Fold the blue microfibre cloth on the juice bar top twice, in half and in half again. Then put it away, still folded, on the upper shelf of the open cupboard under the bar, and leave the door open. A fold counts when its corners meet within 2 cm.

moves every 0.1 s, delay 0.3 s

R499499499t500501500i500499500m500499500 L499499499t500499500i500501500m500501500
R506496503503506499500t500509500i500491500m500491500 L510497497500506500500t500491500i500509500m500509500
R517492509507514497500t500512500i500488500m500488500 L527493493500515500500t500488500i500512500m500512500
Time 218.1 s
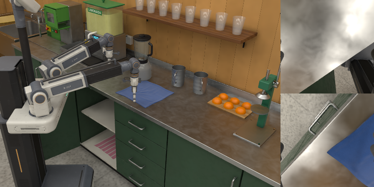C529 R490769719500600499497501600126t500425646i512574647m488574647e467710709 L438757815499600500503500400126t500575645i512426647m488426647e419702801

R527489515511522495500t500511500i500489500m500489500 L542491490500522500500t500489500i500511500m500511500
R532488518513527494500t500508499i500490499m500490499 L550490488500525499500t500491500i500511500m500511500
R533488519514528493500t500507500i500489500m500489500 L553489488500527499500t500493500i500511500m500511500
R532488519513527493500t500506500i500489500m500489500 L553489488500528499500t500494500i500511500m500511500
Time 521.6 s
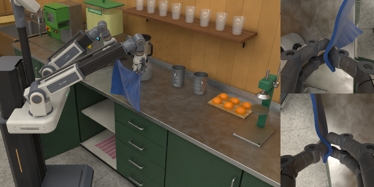C529 R499715700504598518573485567000t500494642i512507644m488507645e474665684 L455708748532592522429538441000t500507646i512496647m488497647e416668735

R493496488493498498500 L489505484502496499500
R494496490494498498500 L490504486502497499500
R496497493496499499500 L492502489501498500500
R497498496497499499500 L494501493
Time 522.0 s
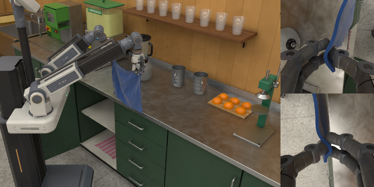C529 R497714694507600507570490570000t500494642i512507644m488507645e470663684 L450712741532591528435542437000t500507646i512496647m488497647e411672727

Ri500488495 L497500497500499500500
hold
R499498500
hold
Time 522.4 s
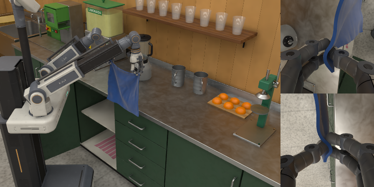C529 R496713691509600502569493572000t500494642i512507644m488507645e468663684 L448713737532590530437543436000t500507646i512496647m488497647e410673724

hold
hold
L499499499
hold
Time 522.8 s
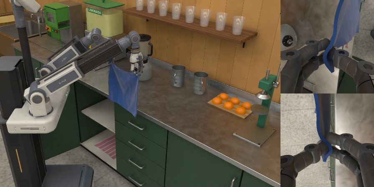C529 R496713691509600501569493572000t500494642i512506644m488507645e468663685 L448713737531590530437544435000t500507646i512496647m488497647e410673723

hold
hold
hold
hold
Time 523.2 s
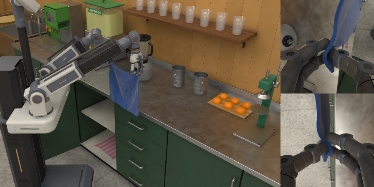C529 R496713691509600501569493572000t500494642i512506644m488507645e468663685 L448713737531590530437544435000t500507646i512496647m488497647e410673723

hold
hold
R500510499499500502500 L501510500498500502500
R501522497498501503500 L502522499495500505500
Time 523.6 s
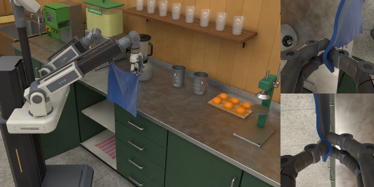C529 R496713691509600501569493572000t500494642i512506644m488507645e468663685 L448713737531590530437544436000t500507646i512496647m488497647e410673723

R503531497498501504500 L503529500494499508500
R503532499498500504500 L503531501493499509500
R504534504498500503500 L504534505492499509500
R505534510 L506534510492499510500
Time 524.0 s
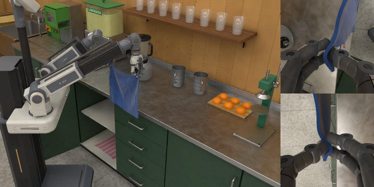C529 R496718691506600500569495572000t500494642i512506644m488507645e470667685 L448718736528592527436539434000t500507646i512496647m488497647e412676725

R509529518501500499500 L509529517493499510500
R512521525502500498500 L512522524493500509500
R516513530502500497500 L516514530493500508500
R517508532503500496500 L518508533494500506500
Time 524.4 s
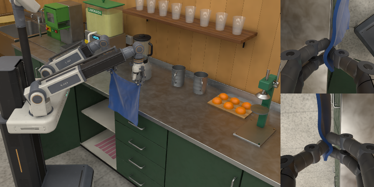C529 R498733692502600498570500572000t500494642i512506644m488507645e474679687 L450732738514597517432523430000t500507646i512496647m488497647e420685731

R517504533505500494500 L518504534496500504500
R516502534507500492500 L517502535498500503500
R516501534507500490500 L517501535499500502500
R516501533507501490500 L517501534500500502500
